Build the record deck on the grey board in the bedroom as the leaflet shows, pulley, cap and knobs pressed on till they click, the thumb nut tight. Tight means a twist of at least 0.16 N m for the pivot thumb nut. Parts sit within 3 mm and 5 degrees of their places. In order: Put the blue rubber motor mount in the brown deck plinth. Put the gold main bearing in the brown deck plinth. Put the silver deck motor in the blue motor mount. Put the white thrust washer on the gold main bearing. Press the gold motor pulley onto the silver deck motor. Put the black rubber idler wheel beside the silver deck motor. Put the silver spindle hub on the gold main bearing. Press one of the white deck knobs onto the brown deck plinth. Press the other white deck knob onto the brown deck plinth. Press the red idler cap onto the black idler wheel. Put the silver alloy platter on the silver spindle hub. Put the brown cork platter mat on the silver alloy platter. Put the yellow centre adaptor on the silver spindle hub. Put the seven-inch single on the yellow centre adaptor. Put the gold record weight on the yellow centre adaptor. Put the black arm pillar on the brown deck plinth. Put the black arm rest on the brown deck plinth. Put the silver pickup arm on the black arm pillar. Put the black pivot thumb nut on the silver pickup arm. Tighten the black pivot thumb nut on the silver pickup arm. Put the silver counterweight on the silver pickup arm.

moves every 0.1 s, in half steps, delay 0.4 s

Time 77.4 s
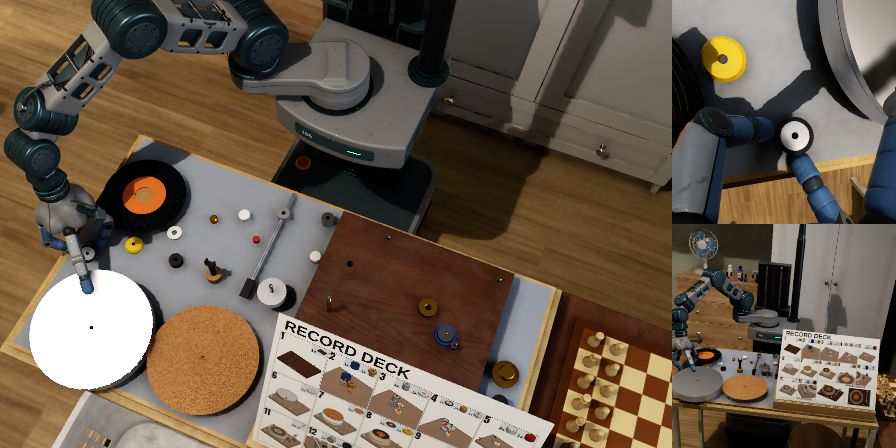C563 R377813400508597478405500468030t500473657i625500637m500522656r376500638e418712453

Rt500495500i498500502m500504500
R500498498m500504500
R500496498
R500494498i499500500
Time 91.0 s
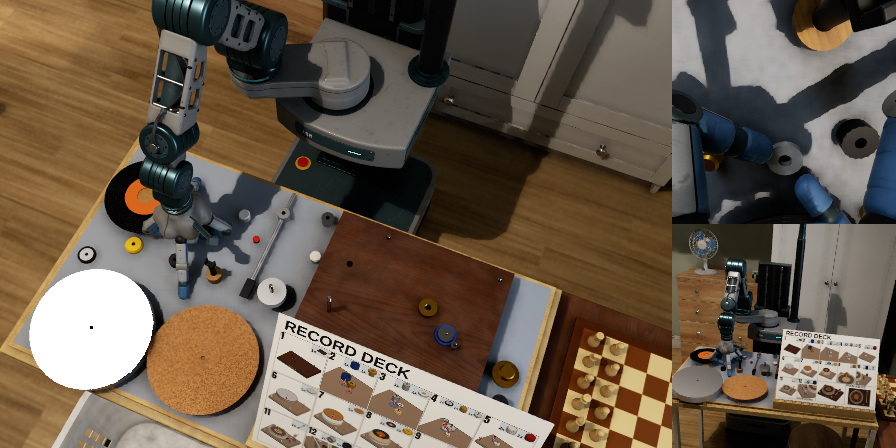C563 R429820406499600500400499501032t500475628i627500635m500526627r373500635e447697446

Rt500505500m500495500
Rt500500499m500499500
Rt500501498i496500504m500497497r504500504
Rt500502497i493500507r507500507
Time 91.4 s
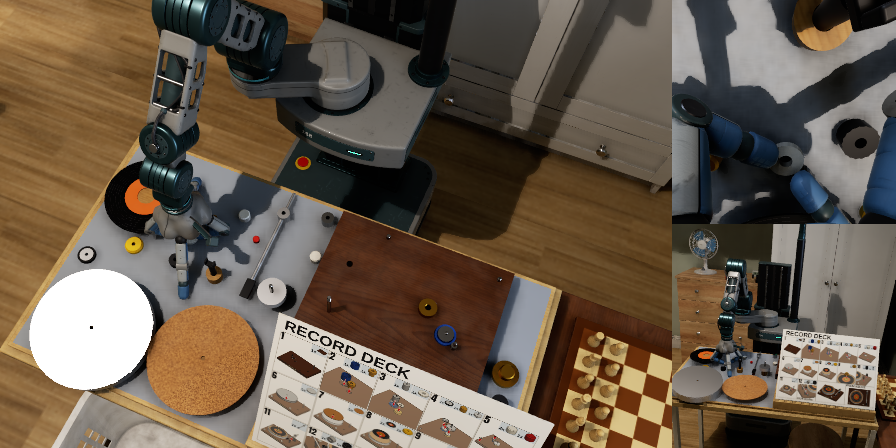C563 R429820406499600500400499501020t500482628i627500635m500520627r373500635e447697446

hold
Rm500497497
Rm500496497
hold
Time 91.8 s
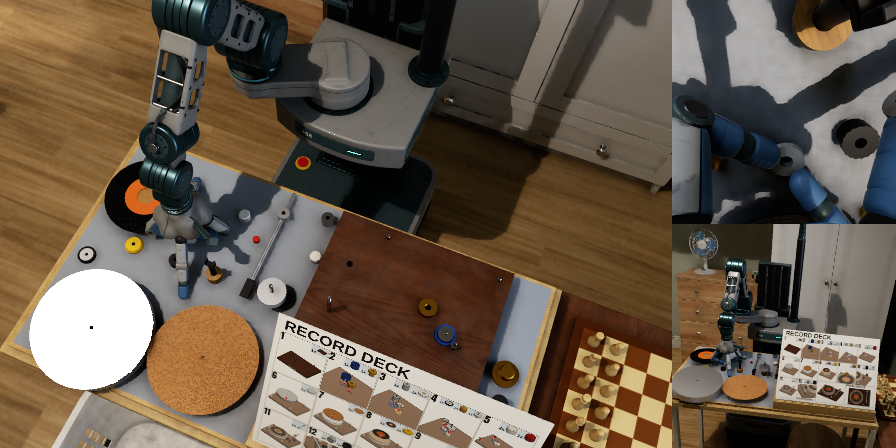C563 R429820406499600500400499501018t500482628i627500635m500520628r373500635e447697446

hold
R498496502t500502499
R498482502m500497498
R502470500i493500507r507500507
R506464499i493500506r507500506
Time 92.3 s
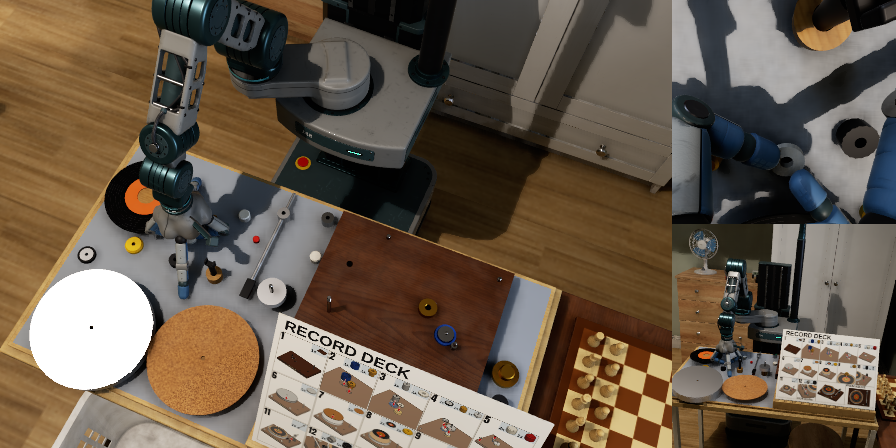C563 R429820406499600500400499501018t500482627i626500636m500520628r374500636e447697446

R515464496
R526468490i497500502r503500502
R549472481
R573476473i501500499r499500499
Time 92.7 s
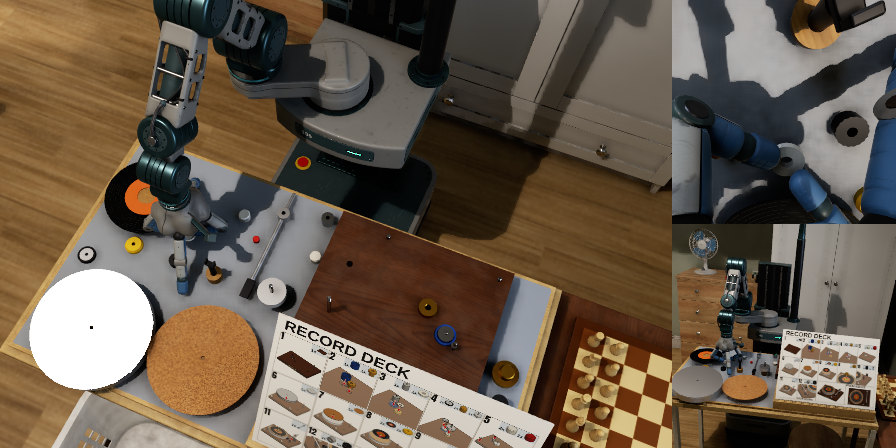C563 R429815406500600500400500501018t500482628i620500642m500520628r381500642e448696448

R584482468i498500502r502500501
R586488469i496500503r504500503
R590490467t500501499i497500502m500498498
R594490466i501500499e533502483
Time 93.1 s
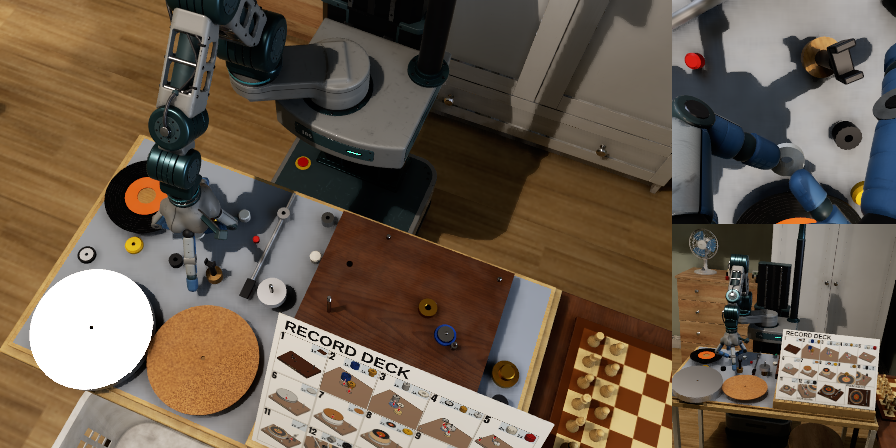C563 R437809404500600499400500501018t500483628i615500645m500520628r385500646e452692451

R594488466i501500499r501500500
R592488470i499500500
R592490468
R592492466
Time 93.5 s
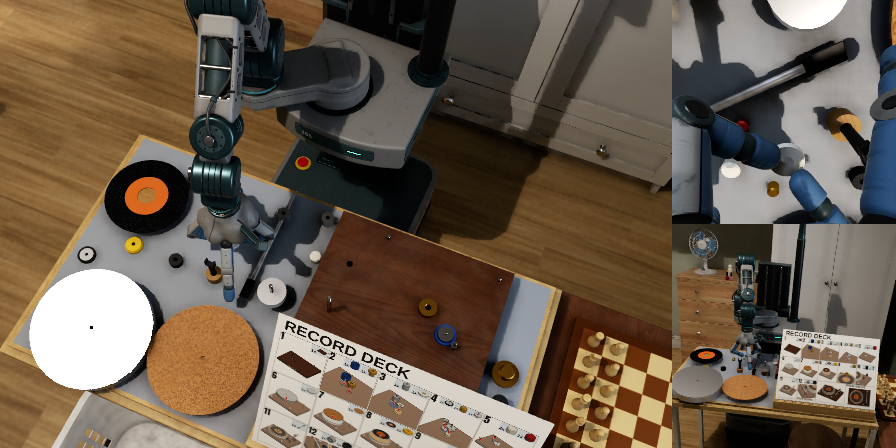C563 R455806397499600500400499501018t500483628i612500648m500520628r388500648e460690448

R590492467
R590492467
R592490466
R594488468
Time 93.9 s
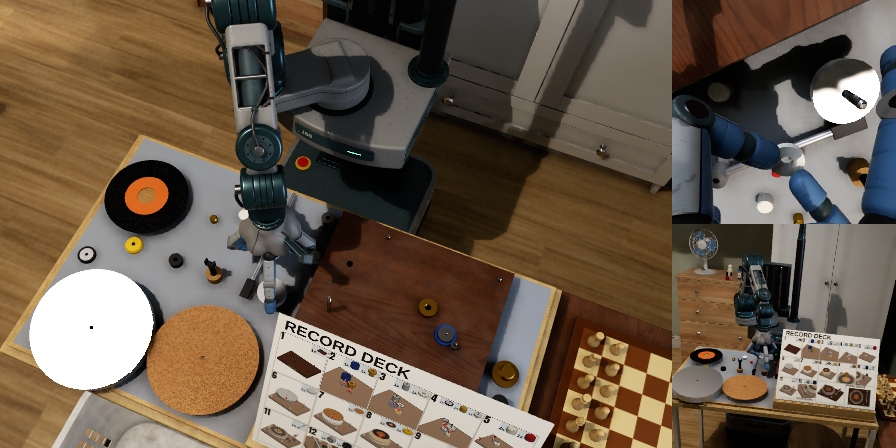C563 R475804390499600500400499501018t500482628i612500647m500520628r389500648e467690444

R590490465
R588492467
R586492469r499500500
R587490471
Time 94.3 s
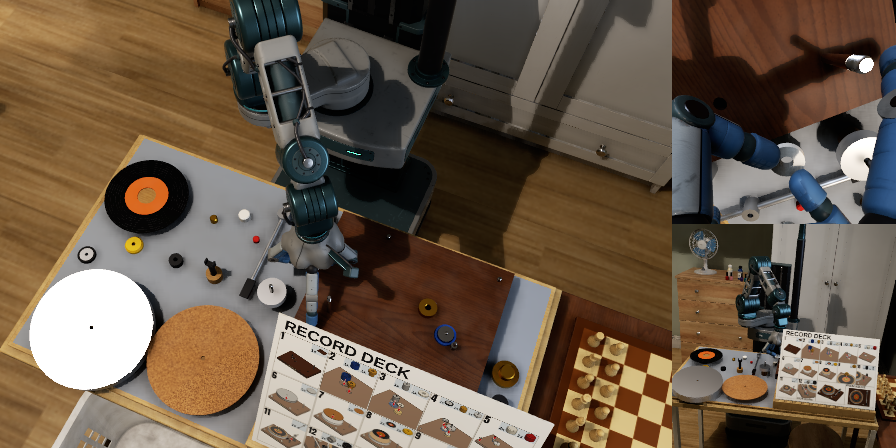C563 R492802383499600500400499501018t500482628i612500647m500520627r389500648e476691437

R590488467
R594488466
R596490468e554522466
R591496472e556526464
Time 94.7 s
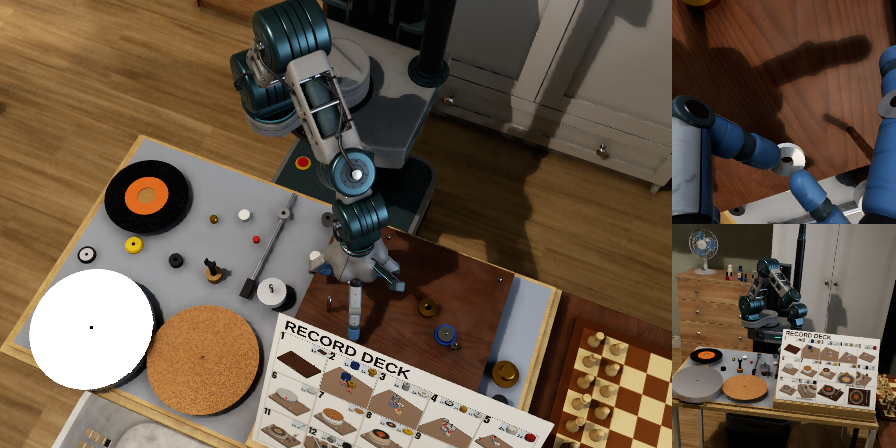C563 R513800376499600500400499501018t500483628i612500647m500519627r388500647e485693429

R577508475e552526466
R560520479
R539530486
R526532490
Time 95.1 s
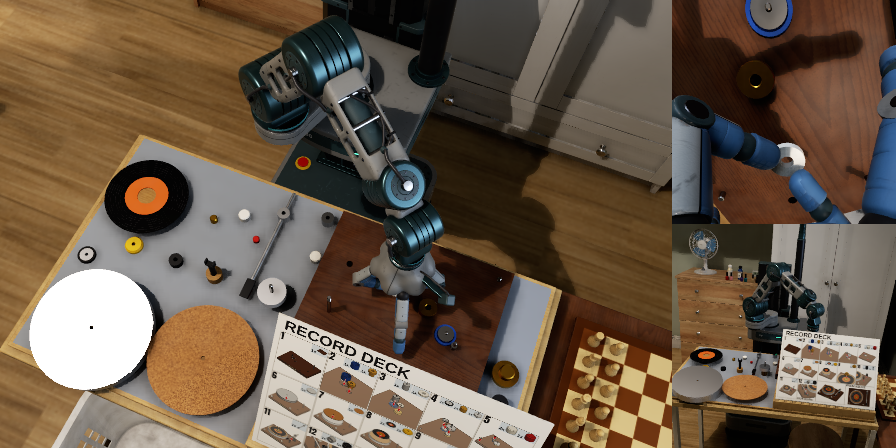C563 R534797369499600500400499501018t500483628i612500647m500519627r387500647e497696421

R515526494
R506516499
hold
R500500500500500500500
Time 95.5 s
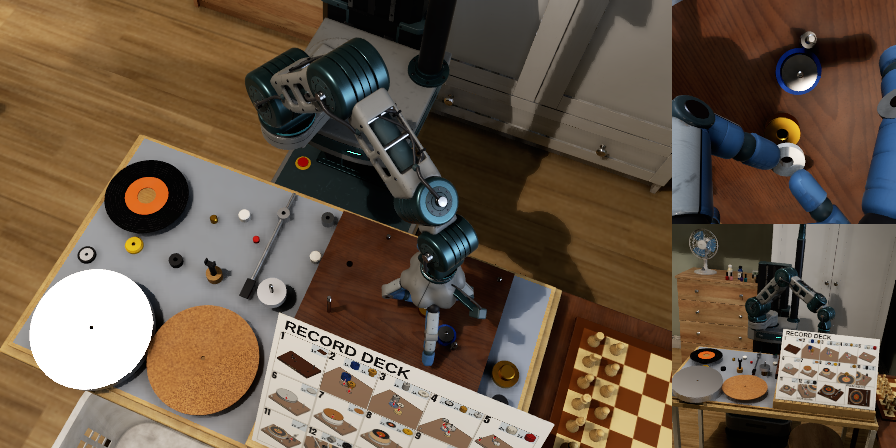C563 R545802365499600500400499501018t500482628i612500647m500519627r387500647e506701415

R500500500
hold
hold
R500506500
R500510498m500498499
